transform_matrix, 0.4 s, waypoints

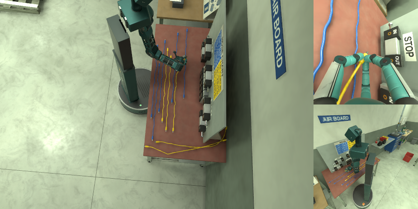R 417 -143 63, 79 27 -55, 54 -73 41, 5, tips 0 -15 152, 3 2 150, -12 7 152. Base. Camera -346 -1001 2122, 15 26 -95, 90 -43 3
matrix: 0.293 0.542 0.787 0.417 0.627 -0.731 0.270 -0.143 0.722 0.415 -0.554 0.063; gripper: 0.005; thumb: 0.000 -0.015 0.152; index: 0.003 0.002 0.150; middle: -0.012 0.007 0.152
base: 0.000 0.000 0.000

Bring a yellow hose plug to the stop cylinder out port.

matrix: 0.515 0.125 0.848 0.448 0.431 -0.893 -0.130 -0.155 0.741 0.432 -0.514 0.078; gripper: 0.000; thumb: 0.000 -0.008 0.149; index: 0.001 0.000 0.148; middle: -0.005 0.000 0.148
